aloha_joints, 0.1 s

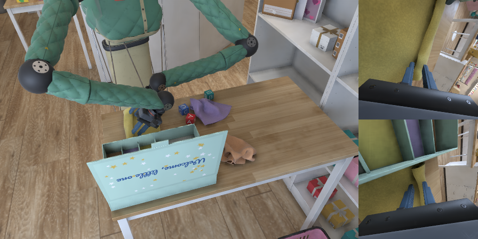R joints 78 27 -120 109 -108 104 99, 565 -172 35, -11 -68 -73, -12 -72 69, 22. L joints 47 32 -93 121 52 -44 79, 424 -142 34, -10 -68 -72, -11 -72 69, 22. Torso joints 836. Base. Camera 1492 -335 962, -67 28 -68, 42 91 -4
[0.821, 0.558, -1.626, 2.108, 0.913, -0.770, 1.378, 0.20, 1.357, 0.477, -2.089, 1.900, -1.881, 1.824, 1.732, 0.20, 0.836, 0.000, 0.000, 0.000]

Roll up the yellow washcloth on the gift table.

[0.831, 0.561, -1.626, 2.118, 0.912, -0.799, 1.390, 0.20, 1.358, 0.481, -2.078, 1.906, -1.882, 1.810, 1.728, 0.20, 0.836, 0.000, 0.000, 0.000]
